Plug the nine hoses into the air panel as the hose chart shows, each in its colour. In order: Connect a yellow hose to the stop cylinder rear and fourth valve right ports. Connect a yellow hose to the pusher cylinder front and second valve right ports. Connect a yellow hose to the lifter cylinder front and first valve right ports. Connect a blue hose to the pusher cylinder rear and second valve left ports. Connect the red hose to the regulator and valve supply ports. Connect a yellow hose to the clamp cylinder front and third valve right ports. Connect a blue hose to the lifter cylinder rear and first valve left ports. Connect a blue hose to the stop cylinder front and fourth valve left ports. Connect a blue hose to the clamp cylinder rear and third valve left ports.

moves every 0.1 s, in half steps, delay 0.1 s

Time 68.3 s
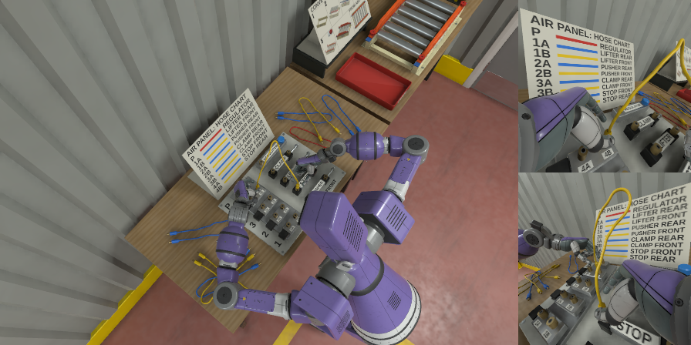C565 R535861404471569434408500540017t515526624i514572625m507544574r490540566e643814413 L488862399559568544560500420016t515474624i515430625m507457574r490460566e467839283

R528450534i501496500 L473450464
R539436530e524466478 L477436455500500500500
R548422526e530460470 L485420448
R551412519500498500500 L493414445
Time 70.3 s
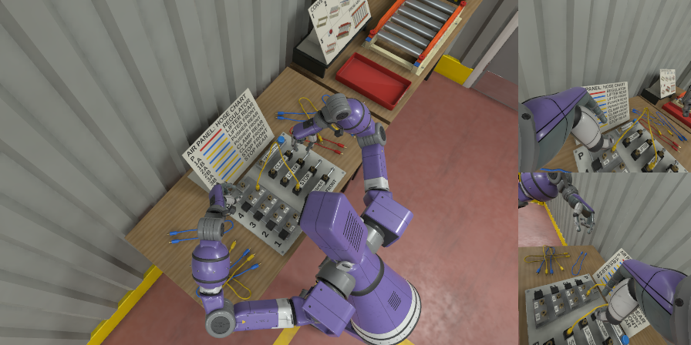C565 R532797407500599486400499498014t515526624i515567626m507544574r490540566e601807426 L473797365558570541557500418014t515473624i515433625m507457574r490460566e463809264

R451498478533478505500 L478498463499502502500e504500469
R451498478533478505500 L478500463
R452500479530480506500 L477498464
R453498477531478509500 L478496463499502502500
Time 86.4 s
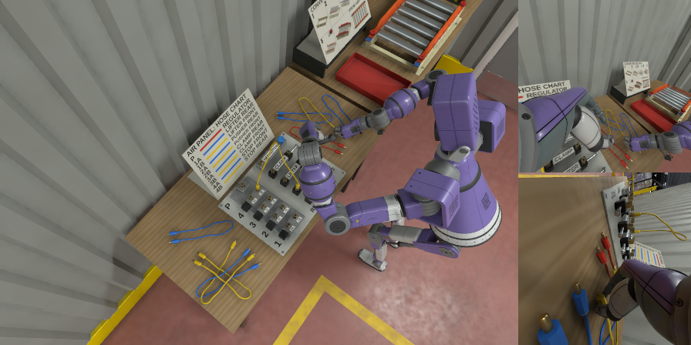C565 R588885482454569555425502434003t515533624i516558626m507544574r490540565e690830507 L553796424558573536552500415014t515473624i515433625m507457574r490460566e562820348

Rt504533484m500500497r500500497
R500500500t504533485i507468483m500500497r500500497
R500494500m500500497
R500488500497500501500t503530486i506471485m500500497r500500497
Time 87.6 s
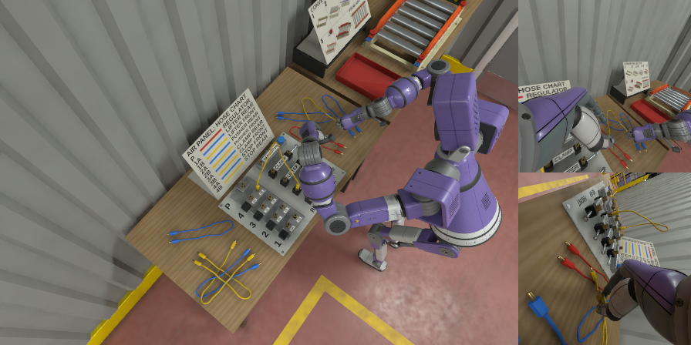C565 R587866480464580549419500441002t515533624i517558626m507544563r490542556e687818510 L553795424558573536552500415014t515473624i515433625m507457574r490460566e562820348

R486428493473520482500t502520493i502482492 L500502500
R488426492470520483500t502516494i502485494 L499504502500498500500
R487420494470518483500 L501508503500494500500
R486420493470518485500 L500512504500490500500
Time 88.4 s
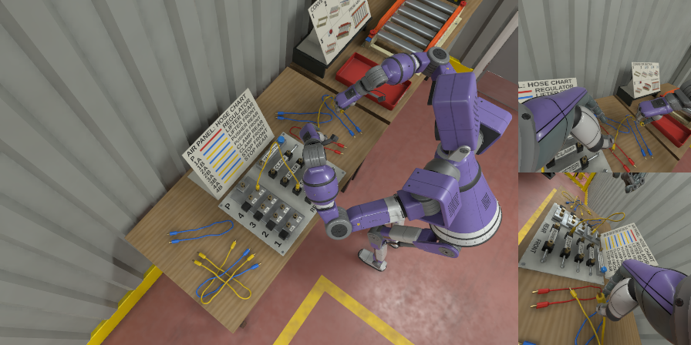C565 R582834476494599515407500464003t516533624i517558625m507545562r490543555e674799509 L552800426553573542562500422014t515473624i515433625m507457574r490460566e564823345

R487404496468514489500 L501534512500478500500
R488408496471512490500 L501538512500480500500
R491412496473512491500 L503552513500480500500
R491410496477512493500 L504558515500482500500
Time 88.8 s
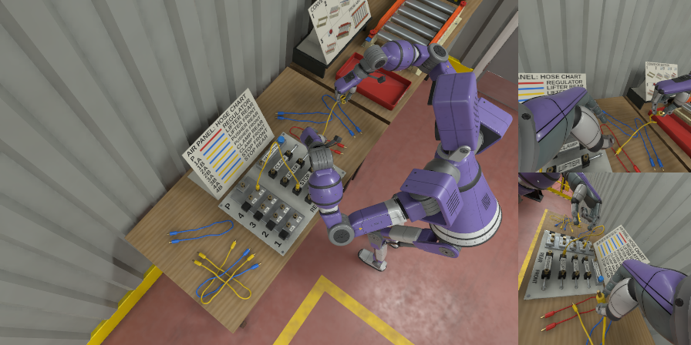C565 R580814474502600492404500474003t516533624i517558625m507545562r490543555e669792507 L552808429547573550573500432014t515473624i515433625m507457574r490460566e567827340

R491410496480510495500 L505570516500482500500
R493412496482508496500 L505576518500484500500
R492410498484506497500e478456478 L505586521500484500500
R493410496486506497500e481452475 L505588521500484500500
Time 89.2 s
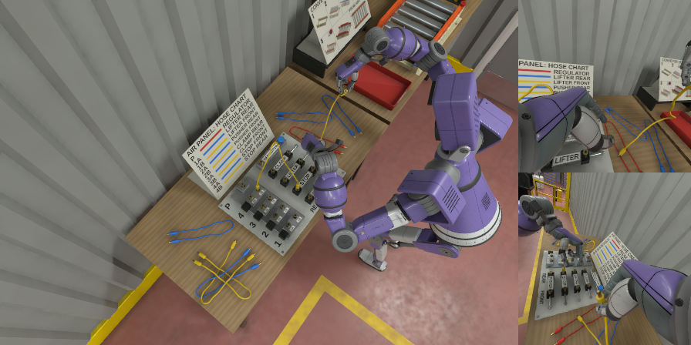C565 R579795473505597477402501480003t516533624i517558625m507545562r490543555e664784503 L553823432540573555581500442014t515473624i515433625m507457574r490460566e571835336

R493410496485506499500e482452473 L506590519500484500500
R493412496486506497500 L506584519500484500500
R495412497487506498500t502517495i502486495 L506584519500484500500
R496420496487506498500t502518494i502484494 L507582517500486500500
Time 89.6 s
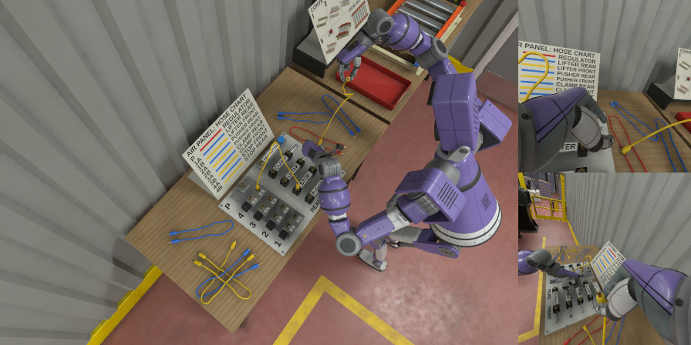C565 R577775472506594466401500484003t516533624i517558625m507545562r490543555e659774497 L554842437533573559587500451014t515473624i515433625m507457574r490460566e578844334

R495432497489506499500t502517495i501486495 L506570514500488500500
R495444497492504498500t502516494i502485494 L505556513500490500500
R496462498494504499500 L502538510500492500500
R498474499496502500500 L502526505
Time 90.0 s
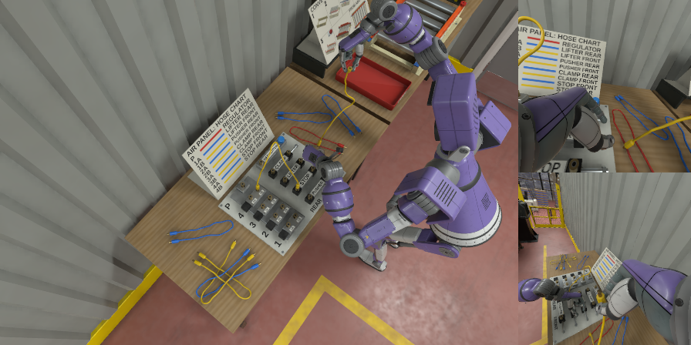C565 R576761471505591459401500488003t516534624i516558625m507545562r490543555e654766489 L555855440529573562591500459014t515473624i515433625m507457574r490460566e584852334

R500488500 L501512503499498502500
hold
R500500500 L500500500
hold
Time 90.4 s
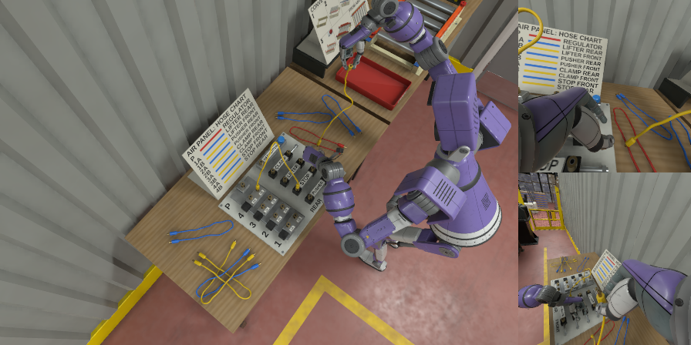C565 R576759471505591458401500488003t516534624i516558625m507545562r490543555e653764487 L555858441527573562592500460014t515473624i515433625m507457574r490460566e586854334

hold
hold
hold
hold
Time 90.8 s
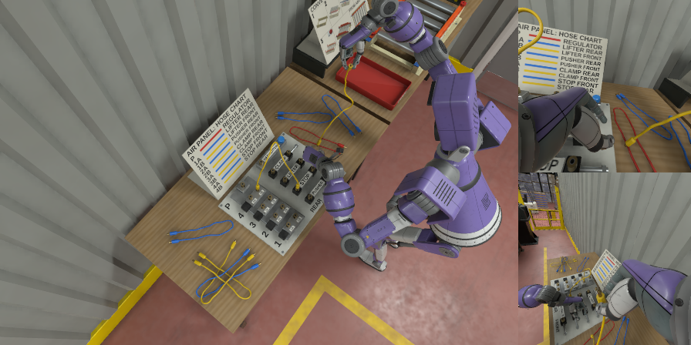C565 R576759471505591458401500488003t516534624i516558625m507545562r490543555e653764487 L555858440527573562592500460014t515473624i515433625m507457574r490460566e586854334

hold
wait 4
L502506505496500503500t500503500i500498500
L506514514493500505500
L510524525486500511500
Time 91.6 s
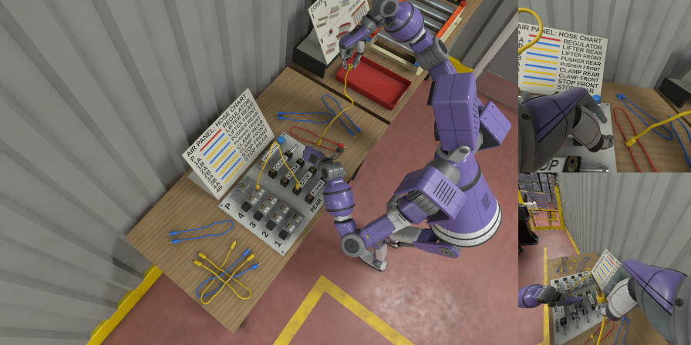C565 R576759471505591458401500488003t516534624i516558625m507545562r490543555e653764487 L555858441527574562592500460014t515474624i515432625m507457574r490460566e586854335

L514534534481500515500
L519538543478500518500
L521542544477500520500
L519540543478500518500
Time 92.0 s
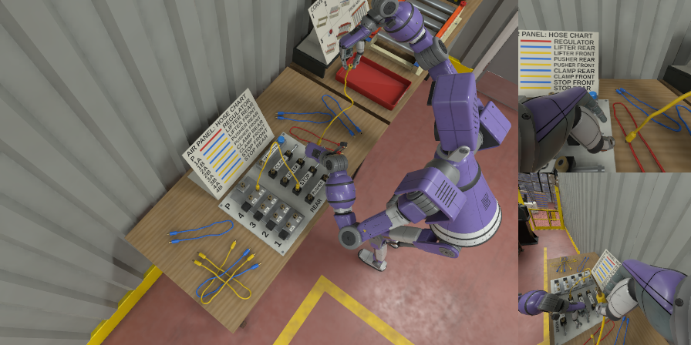C565 R576759471505591458401500488003t516534624i516558625m507545562r490543555e653764487 L558865447519584552591504460018t515476624i515431625m506457574r490460566e585857344

L518540540481500515500
L514530534488500510500
L513526529495500506500
L510522525
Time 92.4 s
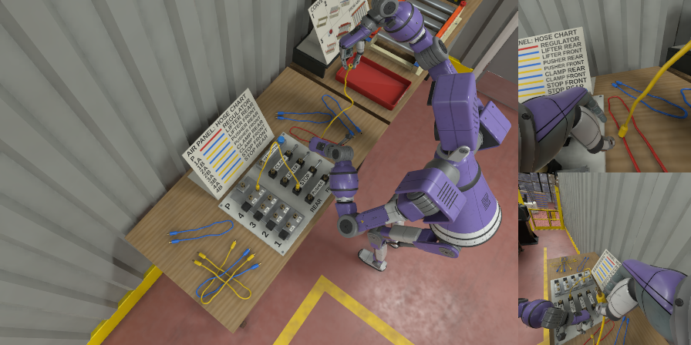C565 R576759471505591458401500488003t516534624i516558625m507545562r490543555e653764487 L561873455509591540591509459018t515476624i515431625m506457574r490460566e586860355

L508520524
L507518521
L507516521
L506512514
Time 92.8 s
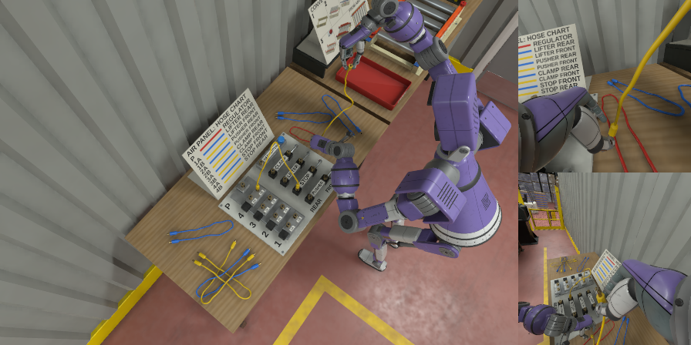C565 R576759471505591458401500488003t516534624i516558625m507545562r490543555e653764487 L563878460508591540591510459018t515476624i515431625m506457574r490460566e588862359

L505508509
hold
hold
hold
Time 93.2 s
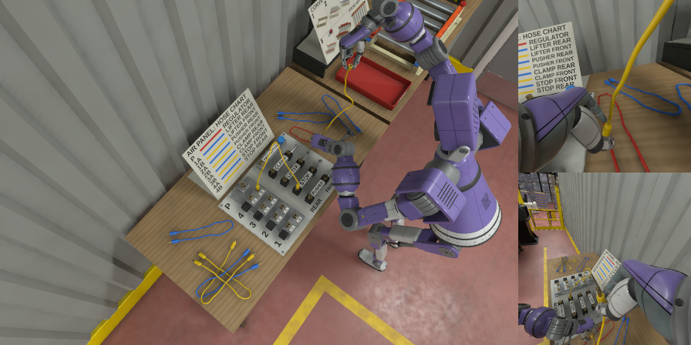C565 R576759471505591458401500488003t516534624i516558625m507545562r490543555e653764487 L564879462508591540591510459018t515476624i515431625m506457574r490460566e589863361

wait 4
L500500500499498497500t501495500i500504500
L498502499
L498500499501500498500t500495500
Lt500496500i500504500
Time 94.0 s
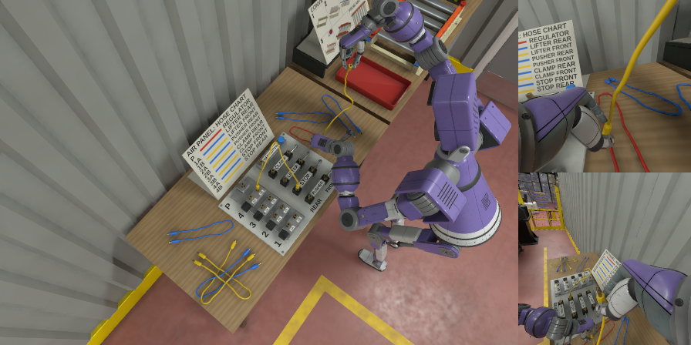C565 R576759471505591458401500488003t516534624i516558625m507545562r490543555e653764487 L564880462509591540591509460012t515472624i515434625m507457574r490460566e589863361

L500500500t500496500i500504500
Li500504500
Lt500496500i500504500
Lt500496500i501504500
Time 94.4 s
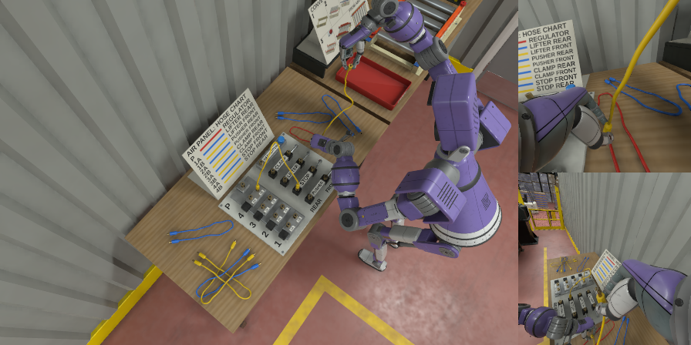C565 R576759471505591458401500488003t516534624i516558625m507545562r490543555e653764487 L564880462509591540591509459006t515468624i515438625m507457574r490460566e589863361

Li501505500
Lt500496499i501505499
Lt501488495i502513495m500500497r500500497
Lt502479492i503520491
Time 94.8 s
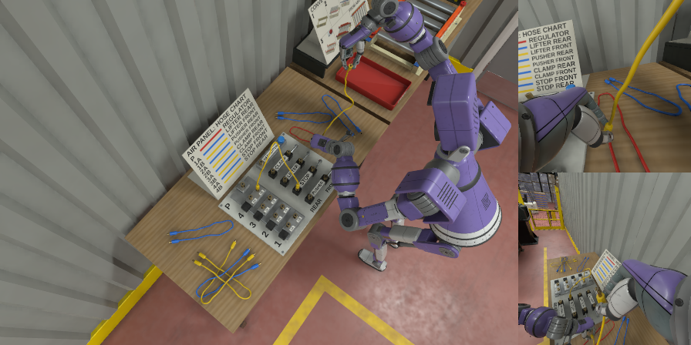C565 R576759471505591458401500488003t516534624i516558625m507545562r490543555e653764487 L564880462509591540591509459003t515467625i516440626m506457574r490460566e589863361

Lt503477490i504522490m500500497r500500497
Lt503476491m500500497r500500497
Li504522490m500500497r500500497
Lm500500497r500500497
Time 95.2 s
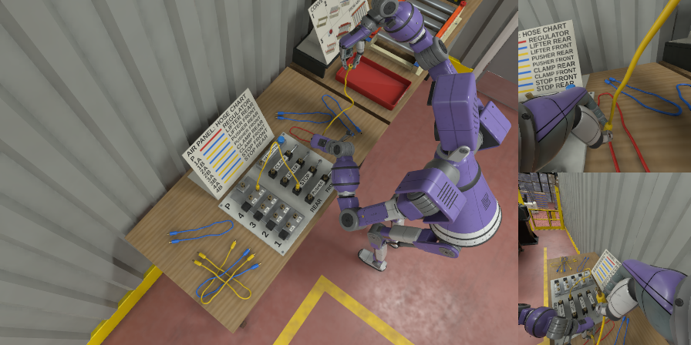C565 R576759471505591458401500488003t516534624i516558625m507545562r490543555e653764487 L564880462509591540591509459001t515466624i516442625m507456570r490460562e589863361

Lt503476490i504523490m500500497r500500497
Lt503475490i502524489m500500497
Lt505476490m500500497r500499497
Lm500500497
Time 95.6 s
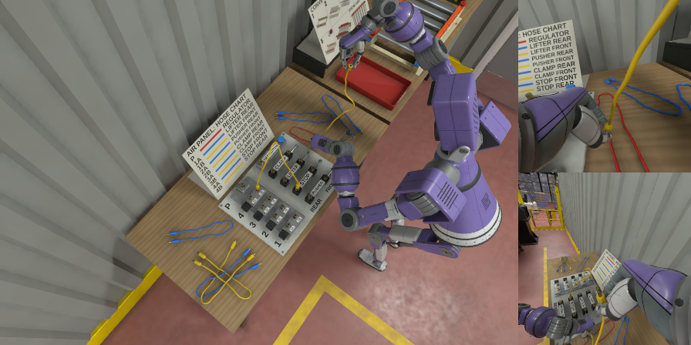C565 R576759471505591458401500488003t516534624i516558625m507545562r490543555e653764487 L564880462509591540591509459001t514465624i516441625m507456566r490460559e589863361

hold
Lm500499498r500499499
hold
hold
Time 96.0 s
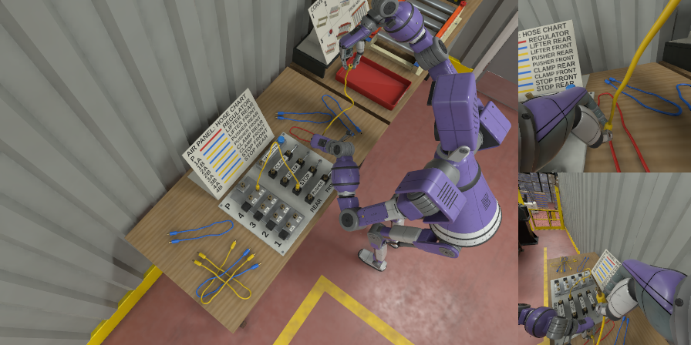C565 R576759471505591458401500488003t516534624i516558625m507545562r490543555e653764487 L564880462509591540591509459001t515465624i516441625m507456564r490459557e589863361

Lm500499499r499499499
hold
hold
hold
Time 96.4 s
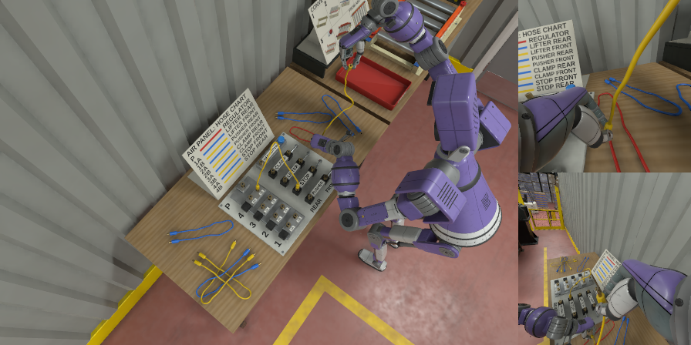C565 R576759471505591458401500488003t516534624i516558625m507545562r490543555e653764487 L564880462509591540591509459002t516465624i516441625m507455563r489457556e589863361

Rt500517494i502486495
hold
hold
R501502503 L500496500499500497500e493492501
R503506504502498501500 L500490500498500495500
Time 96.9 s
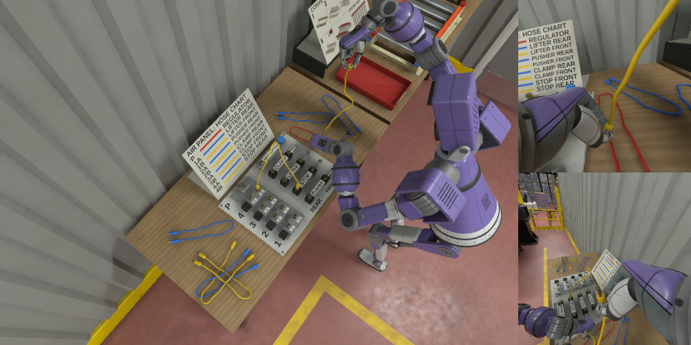C565 R576759471505591458401500488003t515534624i516559625m507545562r490543555e653764487 L564880462509591540591509459002t516465624i516441625m507454563r489457556e589863361

R505514509504496500500 L497478501497500492500
R506522514506496501500 L499466502495500491500
R509530518510494503500 L497454501495502493500
R512538521513492502500 L498448499491504496500
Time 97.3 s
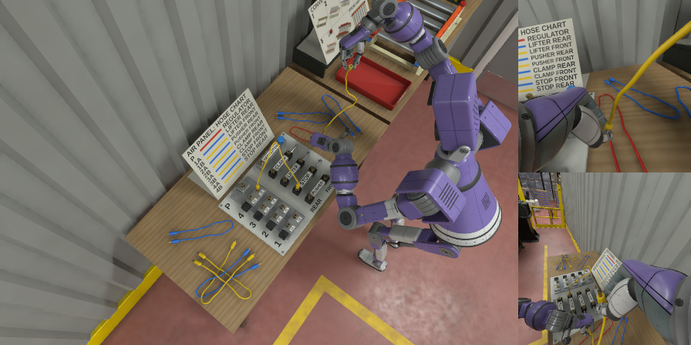C565 R577762473506592461401500486003t515534624i516559625m507545562r490543555e654765489 L563875462514591538591503459002t516465624i516441625m507454563r489457556e587860363

R514540522513490502500 L495450497487508503500
R514542522514490503500e523520525 L493452496483514507500
R513542524514490503500 L492458494479520512500
R514540525514492503500 L492462494476522513500
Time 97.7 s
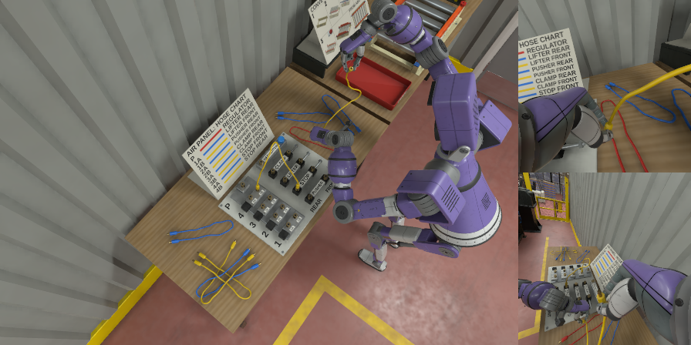C565 R580771477506595470402500480003t515534624i516559625m507545562r490543555e658770495 L563865462515594530589501454002t516465624i516441625m507454563r489457556e581854368

R514538522513492504500 L489464495477522515500
R514542522513490504500 L489464495476524517500
R514540522512490504500 L490466493475524519500
R514542525512490504500 L490464493477524520500
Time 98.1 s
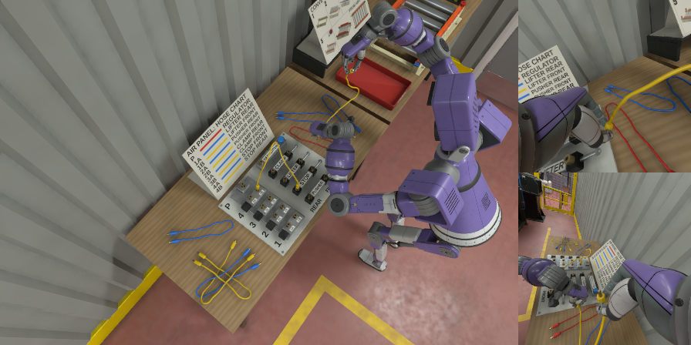C565 R583779483505598480404500473003t515534624i516559625m507545562r490543555e663775499 L560858460507599511580501440002t516465624i516441625m507454563r489457556e575846373

R514540525513492504500 L493466492477524520500
R514540522513492504500 L493466492479524521500e479456510
R514542522513490504500 L493464492480524522500
R514540522512490504500 L493466492480522522500
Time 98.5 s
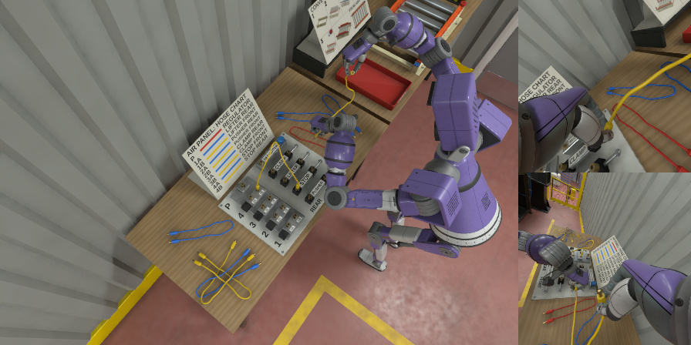C565 R585788488503599490406500467003t515534624i516559625m507545562r490543555e667780504 L558850457492600494568501426002t517465624i516441625m507454563r489457556e570838376

R514542525512492504500 L493468492481522524500
R514540525513492506500 L493466492483524525500
R515542523513490506500 L494466490484524523500
R514542522513490504500e531518513 L494468490485524526500
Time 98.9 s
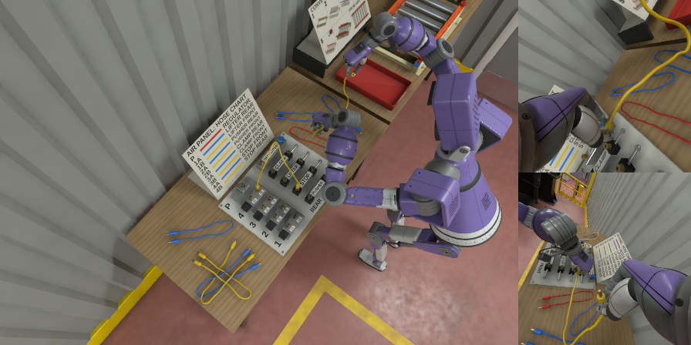C565 R588797494500600499408500461003t515534624i516559625m507545562r490543555e673786507 L556843455473595484554501416002t517465624i516441625m507454563r489457556e567831377

R514540522513490504500 L494468490487524527500
R515540523513492506500 L492468489487524527500t500480493i504520492r500499500
R515542523512492508500 L492468489489522526500t499488496i502512495
R514544522512490508500 L492468489490524529500t499490497i502510496
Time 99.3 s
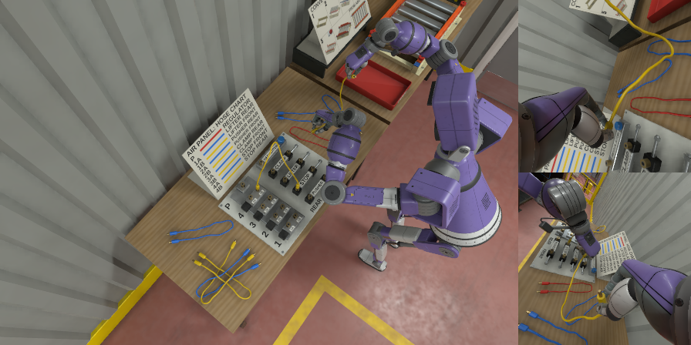C565 R591806499496600509411500455003t515534624i516559625m507545562r490543555e679790510 L553836453452586481538501408002t517465624i516441625m507454563r489457556e565825375

R513544515513490506500t502516494 L495468491490522529500i500511496
R510544507513490506500 L497468496492520530500
R507546495512488508500 L498466504494520530500
R504550482513486509500 L502464510493518532500
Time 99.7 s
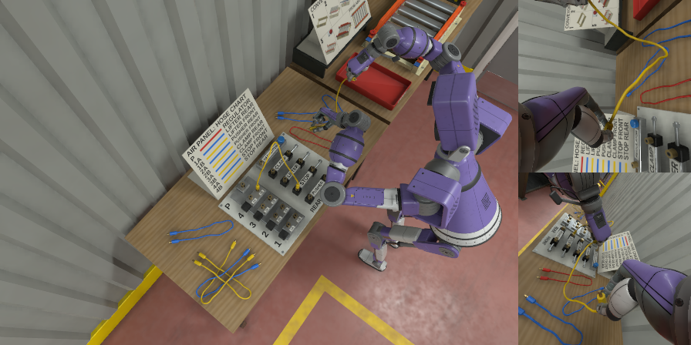C565 R594815502490598517414500448003t515534624i516559625m507545562r490543555e685796511 L551829451432572485523501403003t516465624i516440625m507455563r489456556e563821371

R503552472515486510500 L506464514493516532500t500488496i502513496
R502556465514484512500 L506460519496516536500i502514495
R501554462513484511500e521522502 L505462521498516535500t500488496
R500554460513484511500e515520501 L505462521497516537500t500493498
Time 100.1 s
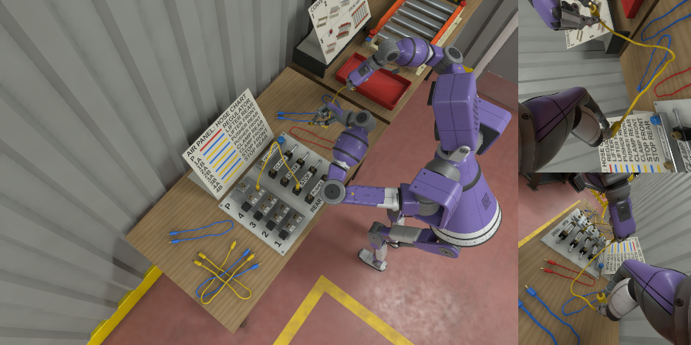C565 R594826498480595526420500440003t515534624i516559625m507545562r490543555e690802512 L551820454416553492510501401000t516459622i517448623m507455562r489456556e562817372

R499554462514484512500e515522501 L506462519498516535500t499507503i499492503m500501503r501502503e496478500
R500540473509488509500 L505474513499512524500t499502502i499496503m499502512r501503510
R500516487 L501486507501506512500t499500502
R501504498 Lt500496501i500503501r500501507
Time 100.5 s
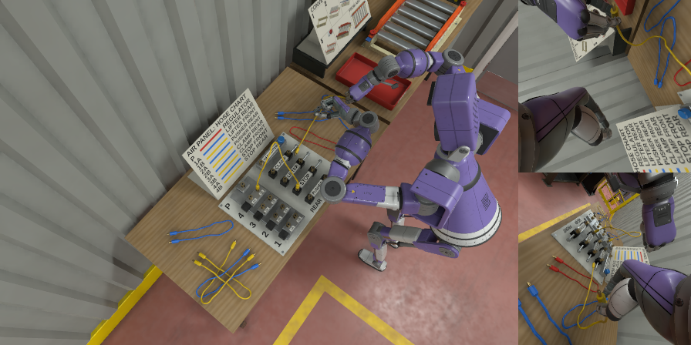C565 R593836490470590531427500431003t515534624i516559625m507545562r490543555e693806512 L552812459405532501499501400000t515462624i516443625m507456566r490459559e561813372

Lt500495500i500506500
R500500500 L500500500t501495498i501506498
Lt502484494i503516493m500500498r500500498
Lt502482493i503517493m501500497r500500497
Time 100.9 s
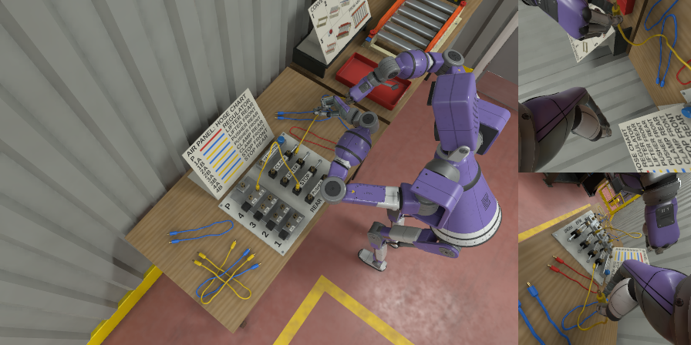C565 R593837490470590531428500431003t515534624i516559625m507545562r490543555e693807512 L552811459405530502498501400000t515459625i516447626m506457574r490460566e561813372

Lt501490497i501507497
R500498500 Lt501494498i501505498
R498494499498502499500 L498498499500498496500t501504500i500497500m500500501r500500501
R498486499497504496500 L496498498499496488500t500514500i499488500m499500502r500500503
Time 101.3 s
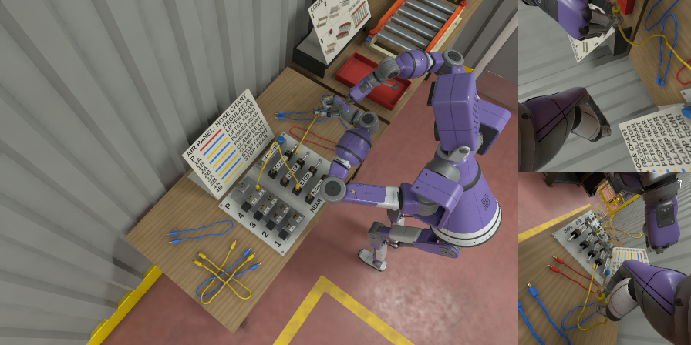C565 R593837490470590531428500431003t515534624i516559625m507545562r490543555e693807512 L552811459405530502499501400000t515458624i516447626m507457572r490460563e561813372

R498478499496504496500 L496496498500494482500t500517500i499485500m499500503
R497472496494506495500 L495494497500490478500t500513500
R496466496492508494500 L493492496501488471500i499493500m500500501
R495460497491510491500 L491492496503488468500
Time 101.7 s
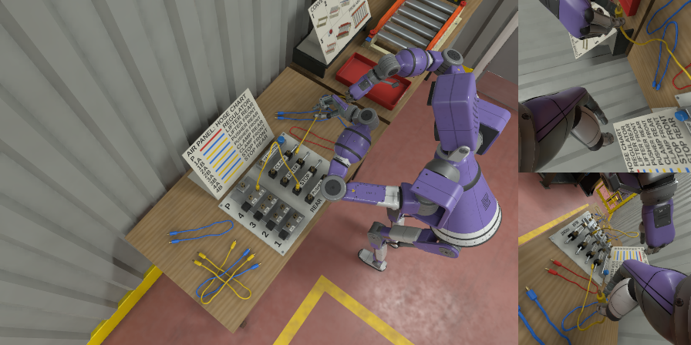C565 R593832489474592529425500433003t515534624i516559625m507545562r490543555e691805512 L551811458409541497503501400012t515472624i516434626m506457574r490460566e561812374

R495458497489510490500 L489492495503486466500
R496456496489510490500 L490492493503486466500
R496456496488510492500 L490492493504486464500
R496458496488510492500 L489492495506486465500t500499500
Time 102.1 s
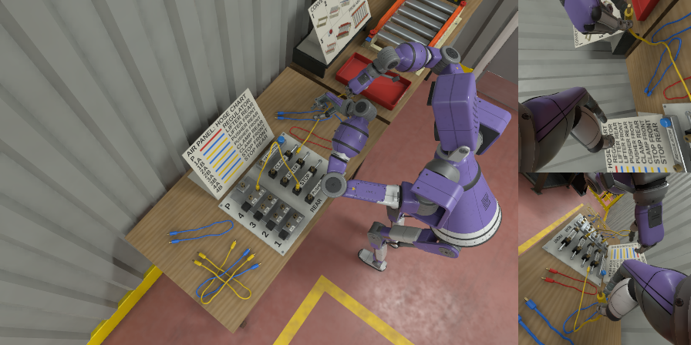C565 R592824489482595524421500439003t515534624i516559625m507545562r490543555e686800512 L550810457422562490513501401015t515474624i515432626m506457575r490460566e562811377

R496458496490510493500 L487492494506486465500
R496456496490510493500 L487492494508486466500
R495456497488512492500e483468494 L488492492510484467500
R496456496488512492500e481468493 L488494492510484467500
